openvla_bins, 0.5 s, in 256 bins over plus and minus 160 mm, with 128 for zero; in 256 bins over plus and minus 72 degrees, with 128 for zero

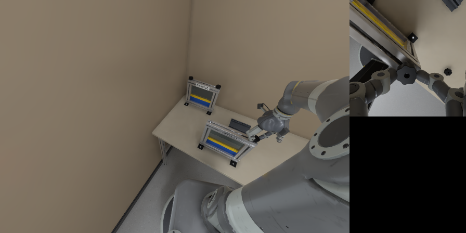R 423 108 597, 0 66 75, 99 -10 9, 31, tips 0 -30 175, 30 107 171, 0 24 177, -30 105 172. Base. Camera 821, 0 -65 -76

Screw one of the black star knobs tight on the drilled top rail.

131 128 131 128 164 170 62 128 108 134 128 127 129 128 155 139 128 126 130 128 128 128
